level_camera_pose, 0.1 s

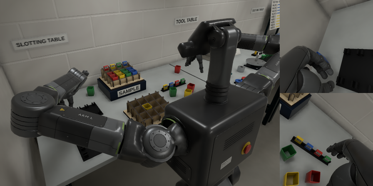R 319 430 974, 0 100 0, -54 0 84, 96, tips 15 -12 123, 21 106 124, 4 106 125, -13 107 122, -28 104 102. L -368 529 701, 0 100 0, 96 0 -26, 9, tips 15 -34 124, 23 -59 126, 6 -59 126, -10 -40 66, -22 -39 60. Base. Camera 634, -1 53 85, 100 1 0
R580607493500600500446500584096t500500500i500500500m500500500r500500500l500500500 L408632425500600500596500474009t500500500i500500500m500500500r500500500l500500500 B500500500

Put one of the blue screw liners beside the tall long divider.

L394633423500600500599500484010r500499500
